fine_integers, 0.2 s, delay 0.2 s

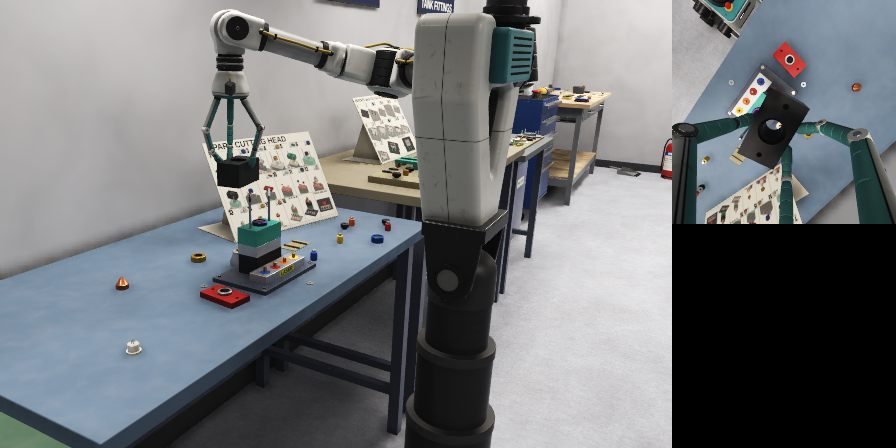R 639 -240 284, 1 1 -100, 99 16 1, 49, tips 0 -50 199, 20 13 198, -15 13 198. Base. Camera -237 823 548, 47 -84 -29, -87 -49 3
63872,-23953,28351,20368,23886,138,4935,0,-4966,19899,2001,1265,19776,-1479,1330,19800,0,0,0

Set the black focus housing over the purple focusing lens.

61193,-28726,27179,22379,22110,-3,3416,0,-2116,19465,1841,-350,19472,-1045,-964,19280,-1,-11,0
